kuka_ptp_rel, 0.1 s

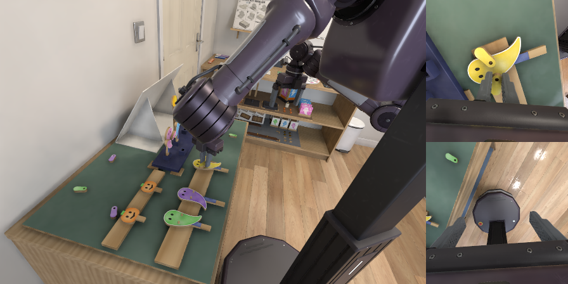R joints 0 1 -32 114 1 -114 31, 375 -36 1039, 0 0 -100, 0 -100 0, 110. L joints -17 45 -12 100 -62 -47 27, 291 318 847, 0 0 -100, -85 -52 0, 15. Torso joints 922. Base. Camera -296 553 1383, 75 -33 -57, -33 -94 11

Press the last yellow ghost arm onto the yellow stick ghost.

L: PTP_REL {A1 0.05, A2 -0.06, A3 -0.17, A4 -0.26, A5 0.37, A6 0.04, A7 -0.33}
L: GRIP(0.0)
